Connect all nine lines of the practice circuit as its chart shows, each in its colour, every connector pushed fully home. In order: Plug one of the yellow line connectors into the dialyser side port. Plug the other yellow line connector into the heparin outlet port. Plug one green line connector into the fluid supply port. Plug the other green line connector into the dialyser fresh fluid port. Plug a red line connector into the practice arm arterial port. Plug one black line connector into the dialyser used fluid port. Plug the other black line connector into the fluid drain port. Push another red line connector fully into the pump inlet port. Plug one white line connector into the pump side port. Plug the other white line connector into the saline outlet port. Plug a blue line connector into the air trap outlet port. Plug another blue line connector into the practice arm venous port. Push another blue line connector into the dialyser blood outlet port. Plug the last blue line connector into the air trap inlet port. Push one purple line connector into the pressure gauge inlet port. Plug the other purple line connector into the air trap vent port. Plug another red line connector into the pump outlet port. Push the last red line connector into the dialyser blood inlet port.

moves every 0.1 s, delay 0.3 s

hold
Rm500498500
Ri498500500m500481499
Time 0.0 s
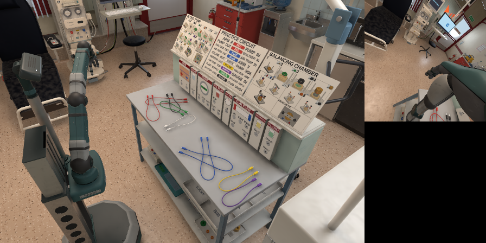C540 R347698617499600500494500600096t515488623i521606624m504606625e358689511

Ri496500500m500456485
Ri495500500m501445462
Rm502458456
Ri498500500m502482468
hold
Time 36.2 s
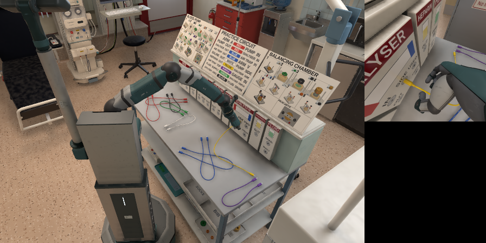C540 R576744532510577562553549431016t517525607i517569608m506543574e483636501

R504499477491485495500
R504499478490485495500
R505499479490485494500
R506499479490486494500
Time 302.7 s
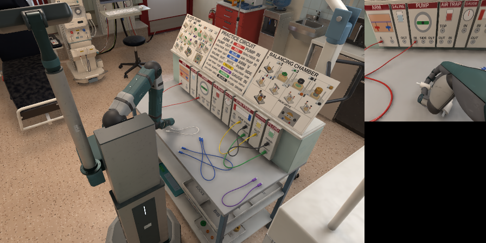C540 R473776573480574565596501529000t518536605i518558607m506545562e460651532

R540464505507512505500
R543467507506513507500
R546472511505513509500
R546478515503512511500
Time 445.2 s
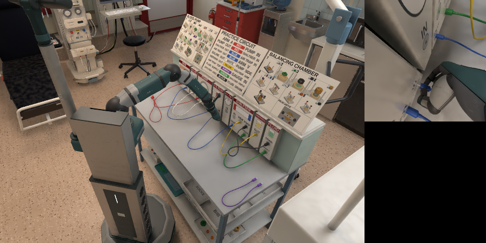C540 R559772588512566574540565436001t517535606i519556608m506546562e485658533

R503494501
R504494502
R505495503
R506495505
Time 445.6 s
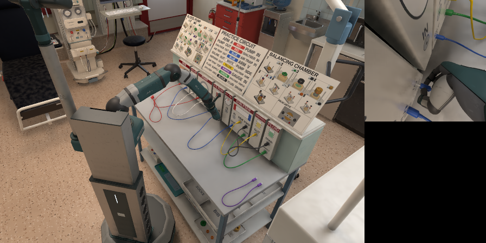C540 R560771588512566574540565436001t517535606i519556608m506546562e485658533

R507494506
R508494507
R509495507
R507495506
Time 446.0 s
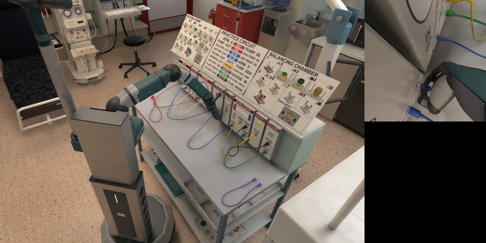C540 R560771588511566574540565436001t517535606i519557608m506546562e485658533

hold
hold
R504495503t502511494i503488493
R502495502t500502499i500497499
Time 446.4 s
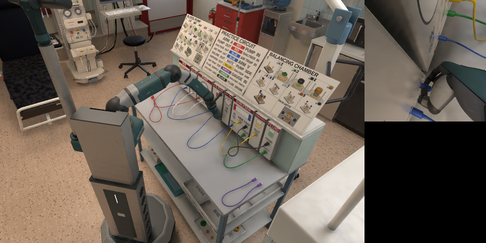C540 R561771589511566574539565436001t517535605i518557608m506546562e486659533

R502496502500500500500t500498500i500501500
R501496502t500496500i500503500
R499498501t500492501i499507499m500499502
R498499500t500491502i499509498m500498506
Rt500495501i499508498m500498507
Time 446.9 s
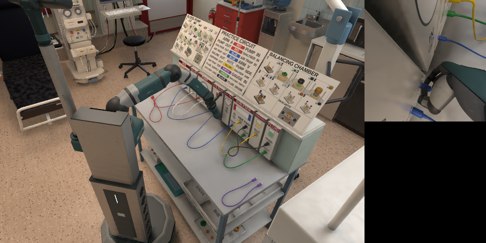C540 R561770590512566574539566436005t517534605i518561609m506546562e485659533

R499500499i500503499m500499507
Rm500500506
Ri500498501
R499499499t500493501i499506501
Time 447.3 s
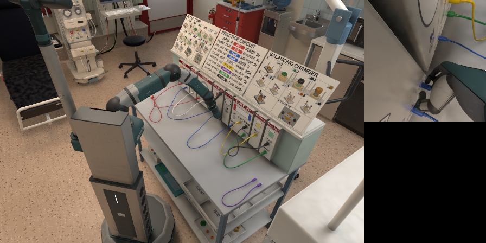C540 R561770590512566574540566436016t517526607i517569607m506543569e485658533

R496495493t498487507i498513508m500500501
R492490487500501500500t497486508m500500501
R485483482t498490506i499510506
R478478480t500494503
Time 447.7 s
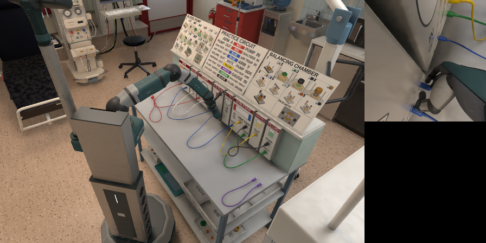C540 R560770589511566574540565436020t517523607i517572608m506543573e485657533

R471474477500500499500
R468472474t500499500
R473472468499500499500
R482476461499500498500
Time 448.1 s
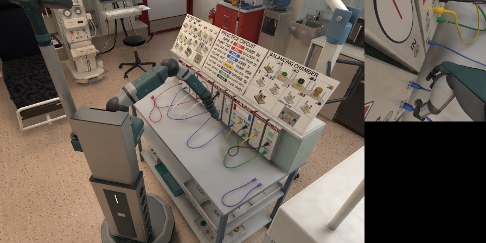C540 R553762581513566574539565435039t515510615i515584616m506543574e480642528

R492482452498500497500
R499487447497500496500
R503489448497501496500
R505490449497501495500
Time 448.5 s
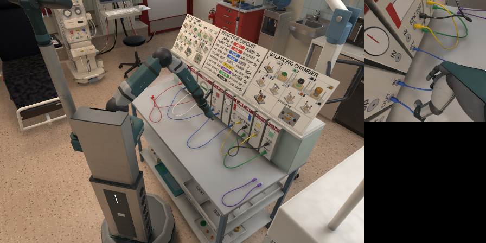C540 R544751566515566574541563435039t515510615i515584616m506543574e473628519

R506490449497501495500
R506489447496502496500
R505490445496502496500
R503493444495503495500
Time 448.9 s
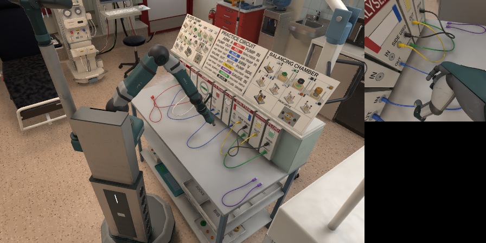C540 R545746541522568570545557431039t515510615i515584616m506543574e471622508

R503493443495503496500
R505492443494503496500
R509493444494502496500
R513495445493501496500
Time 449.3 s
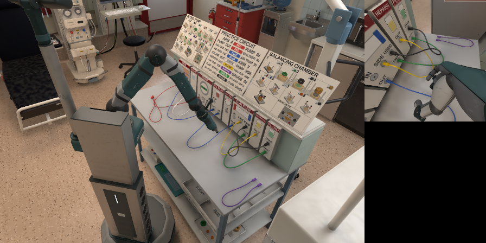C540 R547742521528570565546550427039t515510615i515584616m506543574e469618498

R519498448493501496500
R523501451493500496500
R525504452492499496500
R527506452491498496500
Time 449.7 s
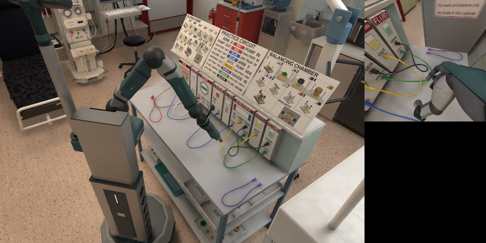C540 R552740498534574558547540421039t515510615i515584616m506543574e470618489

R531510454491497496500
R534513457490496496500
R536516460490495497500
R538517461490495497500
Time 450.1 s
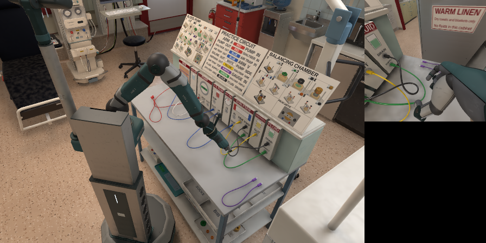C540 R563742478536578550551528419039t515510615i515584616m506543574e476625481

R538515462490494497500
R538514463490494497500
R537517465491495498500
R536523468492495498500
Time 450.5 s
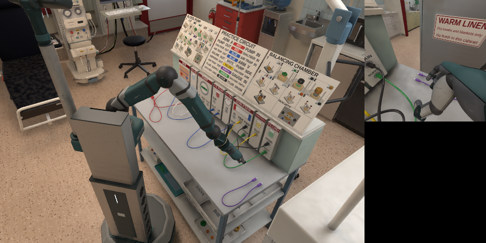C540 R579749462536584542558515420039t515510615i515584616m506543574e486638473

R533531474493496498500
R529538479495497498500
R523541484
R517539489499500499500
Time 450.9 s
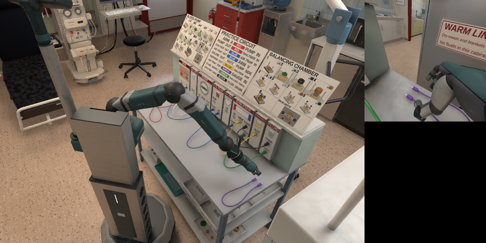C540 R597759447535588533565502424039t515510615i515584616m506543574e494656468

R511531494
R507522497
R503512499
hold
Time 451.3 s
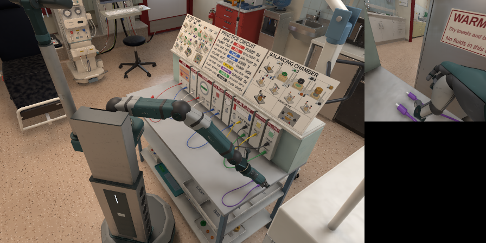C540 R604774442534589531566500425039t515510615i515584616m506543574e498676465

hold
hold
R508503504
R515507507500499499500
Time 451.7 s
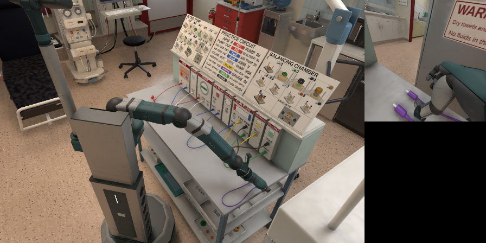C540 R606778441535588531566500425039t515510615i515584616m506543574e499680465

R514511507500498499500
R509512505
R504511502
R501509500
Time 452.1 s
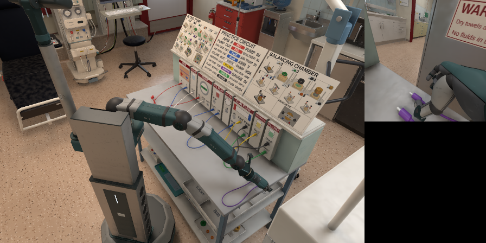C540 R610781444535588531567500426039t515510615i515584616m506543574e499688466

R500505499
R499502500
R497500503
R495500506500499500500
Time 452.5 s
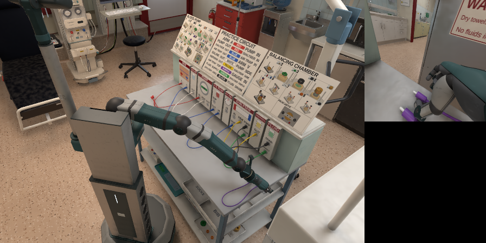C540 R611785444535588531567499426040t515510615i515584616m506543574e499693467

R493499509
R491499510500499500500t500499501
R491499510500499500500
R493500508
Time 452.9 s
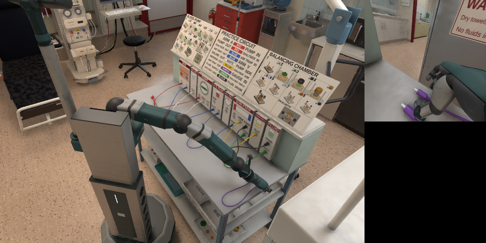C540 R609784447535588532568499426039t515510615i515584616m506543574e499689467

R496500505500499500500
hold
hold
Rt500500499
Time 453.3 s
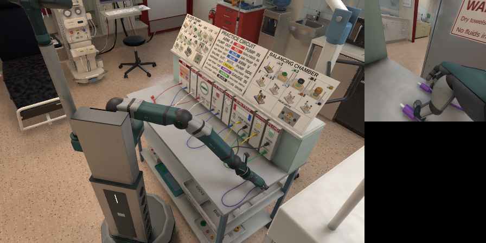C540 R606784449535588532568499427040t515509616i515584616m506543574e500684468

R500499500t500503496i501495493
R501496499500500500500t501512491i501488492
R502492497t501512492i501488493
R503493496t501510494i501490497
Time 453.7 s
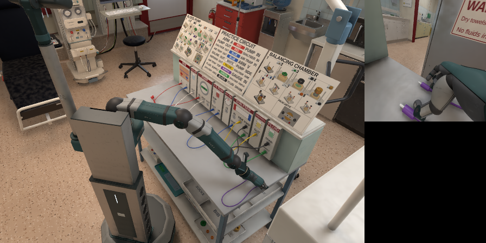C540 R606784450535588532569499427038t515510614i515583614m506543574e500684468

R504497496t501504498
R503503497
R501507498500500500500
R500510499
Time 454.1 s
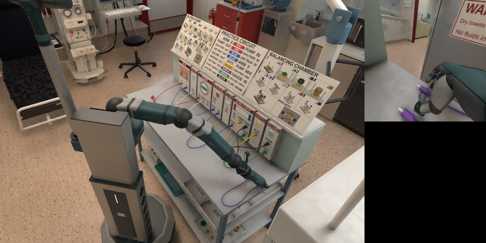C540 R607782448535588532568499427019t516523606i517569608m506543574e500684468

R500511499t500501500
R500509500
R500506500t500501500
R500503500t500501499i501496499m500500499
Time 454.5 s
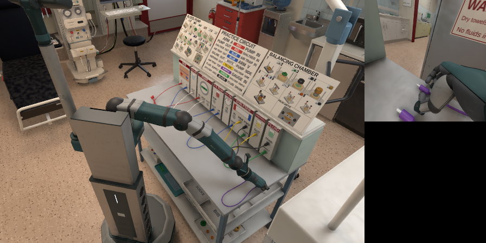C540 R608786448535588532568499427018t517523606i517569607m506543574e500688468

Rt500505499i501493498m500500497
Rt500508498i501492497
Rt500501501i500503501m500500501
Rt500502501i500497502
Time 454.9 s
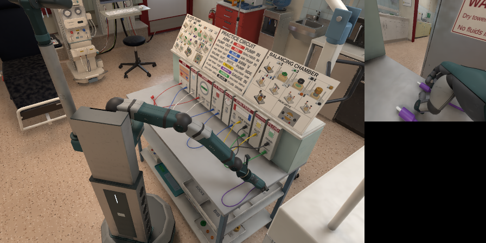C540 R608787448535588532568499427013t517526605i518564606m506543572e499690468

R499502501t500501502
Rt500502501i500496501
R499503501t500504500i501495500
Rt500504500i501495500
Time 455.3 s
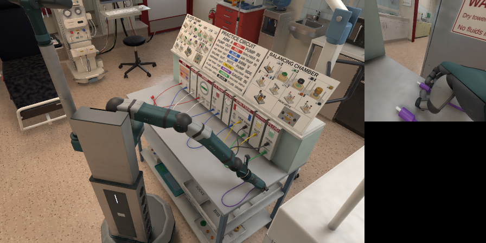C540 R608787448535588532568499427007t518530606i518561608m506543574e499690468

hold
Rt499500500i500500499
Rt500503499i500497498m500500498
R500504501503503497500t500506497i501494496m500500497
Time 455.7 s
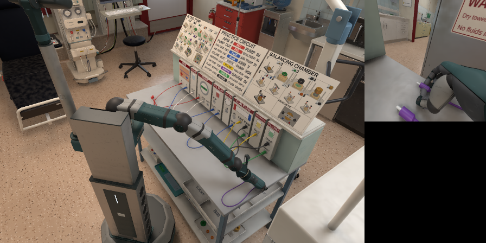C540 R608787448535588531568499427003t518533606i519558608m506543574e499690468

R500505500505506495500m500500497
R499504500506507493500t500507497i501493497m500500497
R499504501506507493500t500506498m500500497
R499504501504504496500m500500497
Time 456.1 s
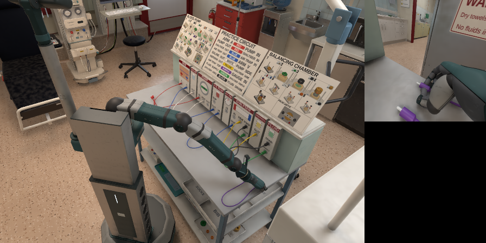C540 R608787448541585533564499423002t518534605i519558607m506544571e499690468

Rm500500497
hold
Rm500500497
Rt501508497i502491496m500500497
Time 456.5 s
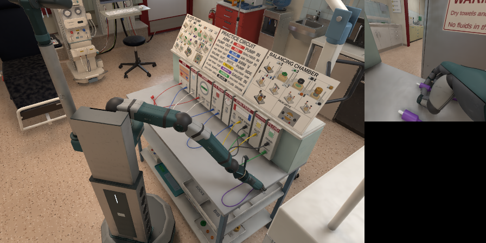C540 R608787448547581535560499420001t518535605i519558607m506544567e499689468

Rt501514493i503486492m500501498
Rt502517491i504483490m500501498
Rt501518490i503482489
Rt502518490
hold
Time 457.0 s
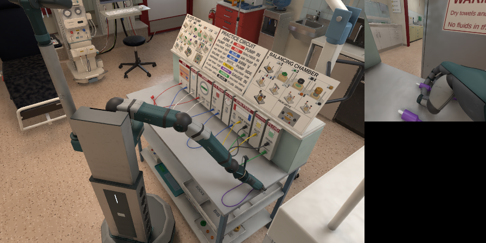C540 R608787448547581535560499420001t518535605i519557607m506544564e499689468

hold
R500502502500500499500
R500499502500501497500
R500494502500501494500
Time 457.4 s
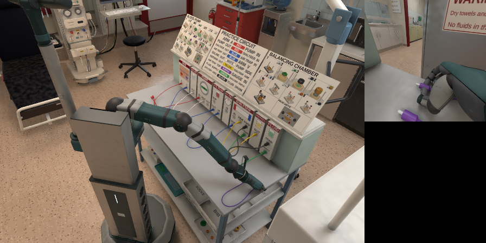C540 R608787448547581535560499420001t518535605i519557607m506545563e499689468

R499489502500501492500
R497482502500502489500t502514492i503485490m500501499
R495477501500502487500t502510495i502489493m500501498
R493474501501503485500t501508496i501490494
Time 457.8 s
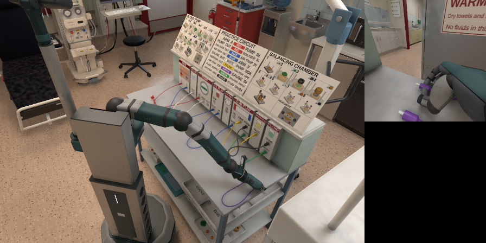C540 R608785448554577534559494420001t518535605i519557608m506545563e500687468

R493471502502503483500t501510495i502489493m500499500
R492469503503503482500t502512494i503487492m500500501
R491468503504503482500t502514493i503485491m500500501
R489467503506503482500t502516491i504484489
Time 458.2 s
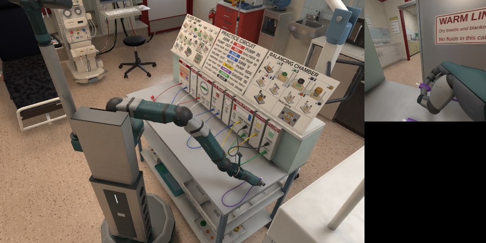C540 R605771448573561532552482417001t518535606i518557608m506545562e499678468

R488467504507503482500t502518490i504482488
R487466504508502483500
R485465504508502483500
R483461503509501483500
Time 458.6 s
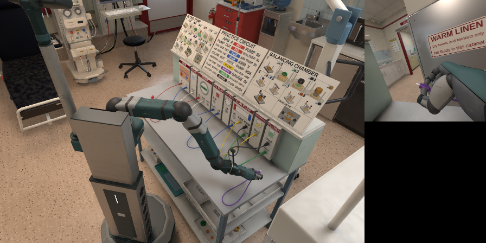C540 R601758449585540533544477413001t518535606i518557608m506545562e498672468

R481459503510501484500
R478457504510500485500
R477455506510499486500
R478453507510499486500
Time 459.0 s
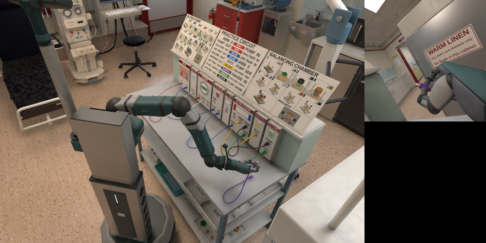C540 R594741450593515534537479409001t518535606i519557608m506545562e497664468

R479451507510498487500
R480451506510498488500
R481452507509497488500
R482451508508497489500
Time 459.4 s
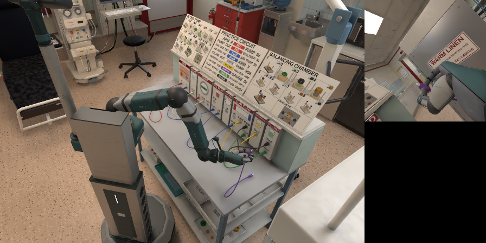C540 R584720453593492536535486407001t518535606i519557608m506545562e492651469

R484449508508496490500
R485448509508496490500
R485448510508496491500
R486449511507495492500
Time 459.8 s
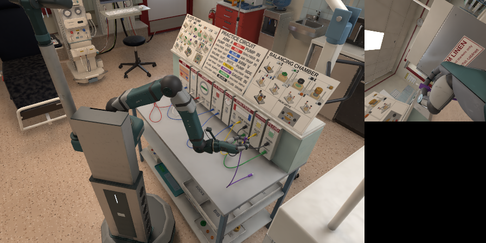C540 R575696456588471538537493408001t518535606i519557608m506545562e485637472

R488452512506496492500
R492470508504497495500
hold
R501500501t503516491i504483488
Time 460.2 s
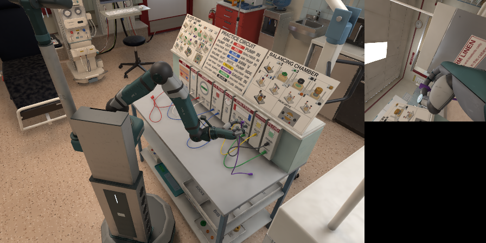C540 R569675460582458540543497410001t518535606i519557608m506545562e475624476

Rt502512494i503487491m500500499
Rt502508497i502491494
Rt502507497
hold
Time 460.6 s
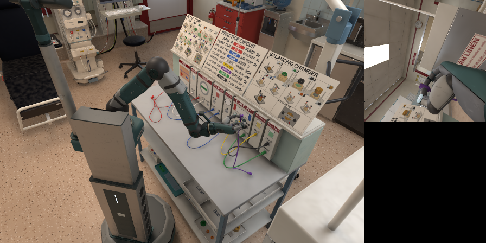C540 R569674460581457540543498410001t518535606i518557608m506545562e473623476

R500500501m500500501
hold
hold
hold
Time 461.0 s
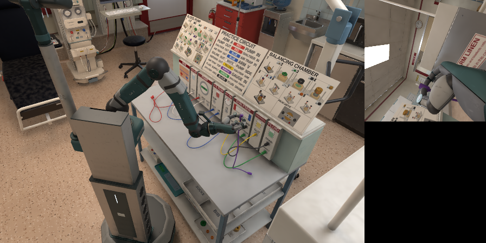C540 R569674461581457540543498410002t519534606i519556608m506545562e473623476

R493482507502498497500
R487464515504496495500
R482457522505494495500
R481460526504493496500t501508497
R482465532503493497500t501509496
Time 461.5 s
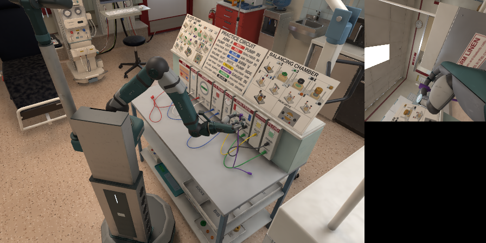C540 R567669463579455541545498411002t519534606i519556608m506545562e469619478

R481469538502492497500t501511495i502489493
R479473544501491498500t501510495
R478478546500491499500t501509496i502491494
R479483548500490499500t501511495i502489493
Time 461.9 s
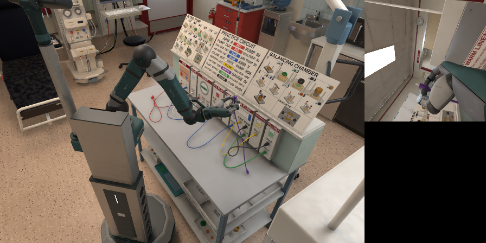C540 R559653474572448546554501416002t518534606i519556608m506545562e455609485

R481488549500489500500t502513494i503487492
R484492551500489500500t502515492i503486490
R485496552500488500500t502517491i504484489
R485497554500488500500t502518489i504483487
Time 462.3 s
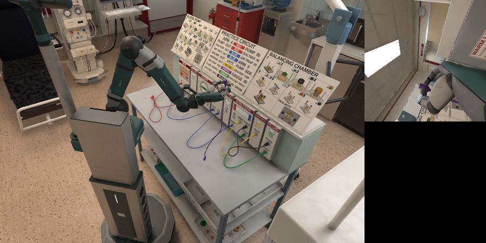C540 R549644493565447554565501424002t518534606i519556608m506545562e443604490

R484497555499487499500t502518490
R483498555499487499500
R482501554499487500500
R482502554499487500500
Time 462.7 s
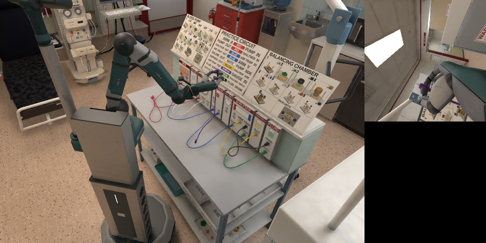C540 R542642514555447564577501436002t518535606i519556608m506545562e438603493

R481503554500487500500
R481504554500487500500
R481505554500487500500
R480506554499487500500
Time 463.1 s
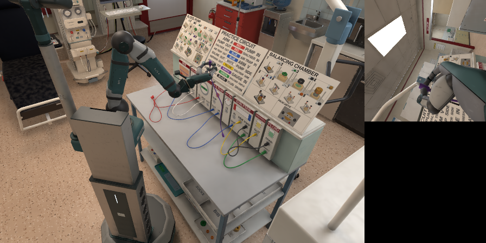C540 R534642536542447573587501450002t518535606i519556608m506545562e436603497

R480506553499488499500
R481507549500489499500
R483508544500490500500
R485507535499492500500
